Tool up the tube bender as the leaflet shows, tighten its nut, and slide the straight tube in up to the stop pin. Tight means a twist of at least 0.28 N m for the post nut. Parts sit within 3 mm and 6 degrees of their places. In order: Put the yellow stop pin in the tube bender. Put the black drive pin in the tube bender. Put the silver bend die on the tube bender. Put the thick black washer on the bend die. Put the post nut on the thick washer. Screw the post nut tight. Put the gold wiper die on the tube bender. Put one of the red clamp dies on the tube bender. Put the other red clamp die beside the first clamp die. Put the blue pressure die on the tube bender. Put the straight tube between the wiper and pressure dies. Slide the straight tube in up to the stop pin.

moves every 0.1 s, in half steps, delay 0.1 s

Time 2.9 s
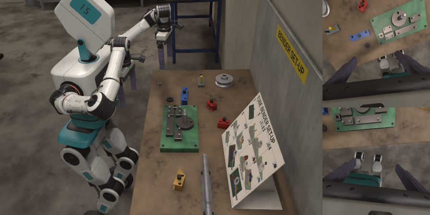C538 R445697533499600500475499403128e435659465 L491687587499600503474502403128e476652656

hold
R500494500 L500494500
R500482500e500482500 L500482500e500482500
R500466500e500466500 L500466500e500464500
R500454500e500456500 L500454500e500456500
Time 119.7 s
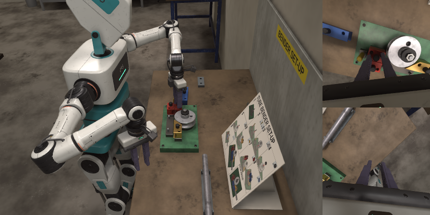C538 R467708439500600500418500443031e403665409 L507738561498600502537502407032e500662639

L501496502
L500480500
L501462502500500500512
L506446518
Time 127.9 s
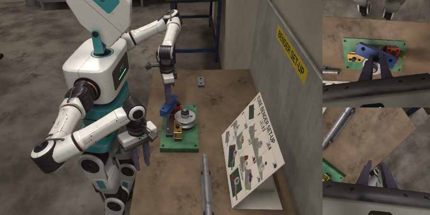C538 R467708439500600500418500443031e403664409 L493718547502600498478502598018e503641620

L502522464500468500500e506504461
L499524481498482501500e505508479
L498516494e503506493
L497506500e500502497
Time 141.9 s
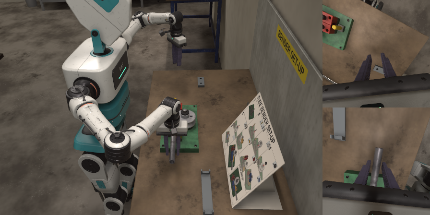C538 R497742487498600500400498503036e453672424 L505711631503600498448503586030e455662679

R499500496
hold
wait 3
R500504500
hold
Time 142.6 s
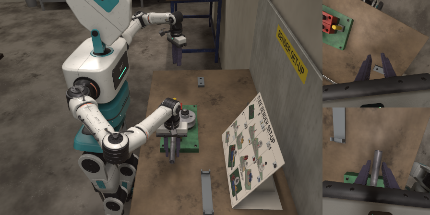C538 R497742486498600500400498503036e452672423 L505711631503600498448503586030e455662679

R500504500
hold
hold
R500500500500500500464
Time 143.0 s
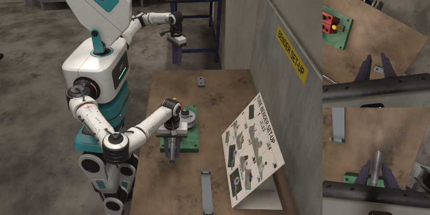C538 R497743486498600500400498503036e452672424 L505711631503600498448503586030e455662679

hold
hold
hold
hold
hold
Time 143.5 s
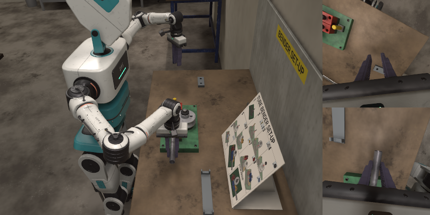C538 R497743486498600500400498503024e452672424 L505711631503600498448503586030e455662679

hold
R501498509
R500498520
R499500533
R500502537
R500502534
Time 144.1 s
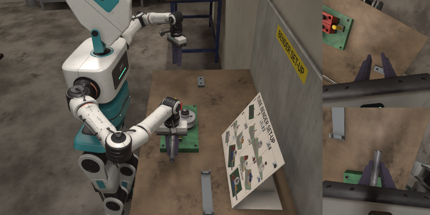C538 R497743490498600500400498503024e455672426 L505711631503600499448503586030e455662679

R499502530
R499500523
R500500514e511492509
R500502507
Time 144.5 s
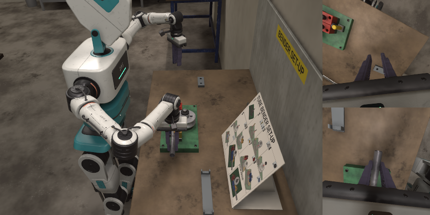C538 R497743496498600500400498504024e459673429 L505711631503600499448503586030e455662679

R500502503
hold
hold
R501500504
R500500507
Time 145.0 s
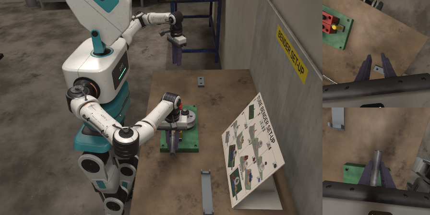C538 R497743497498600500400498503024e460672430 L505711631503600498448503586030e455662679

hold
hold
hold
R501500502502500499526
hold
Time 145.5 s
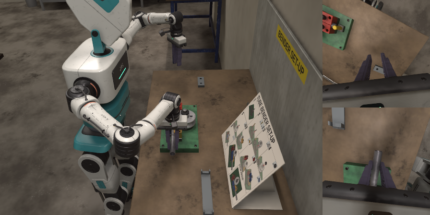C538 R497743498498600500400498503024e460672430 L505711631503600499448503586030e455662679

hold
hold
hold
hold
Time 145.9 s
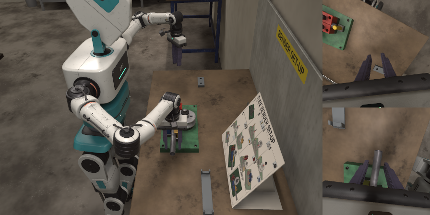C538 R497743498499600500400499503050e460672430 L505711631503600498448503586030e455662679

R499492498
R499478498
R499454496
R500426490
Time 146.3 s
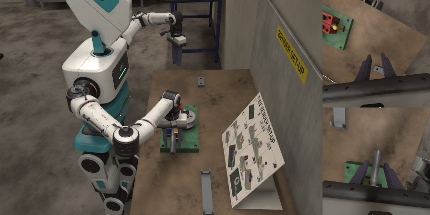C538 R497739498499600500400499503050e460671430 L505711631503600498448503586030e455662679

R497410482
R493410470
R490420465
R488436467
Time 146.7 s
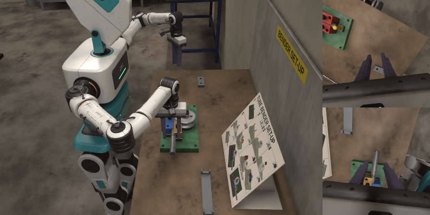C538 R496720493499600500400499503050e457663427 L505711631503600498448503586030e455662679

R491454474
R496468481
R499482488498500501500
R499494496
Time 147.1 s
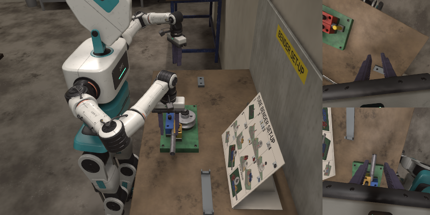C538 R494711488499600500400499503050e453659424 L505711631503600498448503586030e455662679

hold
hold
hold
hold
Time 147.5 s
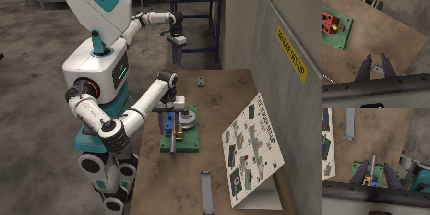C538 R494711487499600500400499503050e452659424 L505711631503600498448503586030e455662679

hold
hold
hold
hold
